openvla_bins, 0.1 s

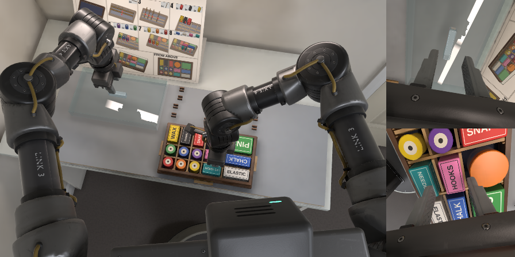R 71 80 1073, 1 36 93, 17 -92 35, 49. L -247 -138 1110, 1 35 94, 17 -92 35, 36. Base. Camera 1113, -1 -35 -93

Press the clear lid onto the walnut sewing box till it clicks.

132 120 131 129 128 128 118 128 128 128 128 128 128 84 128 128 128
